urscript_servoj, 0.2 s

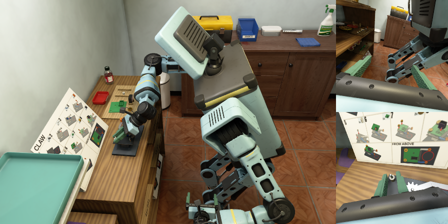R joints 118 8 -104 100 -146 69 92, 572 86 940, 76 26 -60, 32 -95 0, 23. L joints -16 32 20 109 -69 96 -107, 166 287 753, -8 -96 -27, -100 8 1, 110. Torso joints 404. Base. Camera 260 990 1839, 5 -77 -63, -100 -2 -4
servoj([2.0659, 0.1319, -1.8101, 1.7484, -2.5521, 1.2043, 1.5987]) # right
rq_move(201) # right
servoj([-0.2770, 0.5630, 0.3519, 1.9081, -1.2121, 1.6738, -1.8715]) # left
rq_move(0) # left
set_torso([0.404])
set_base([0.000, 0.000, 0.0000])

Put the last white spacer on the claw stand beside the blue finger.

servoj([2.0806, 0.1387, -1.7966, 1.7711, -2.5357, 1.2220, 1.5952]) # right
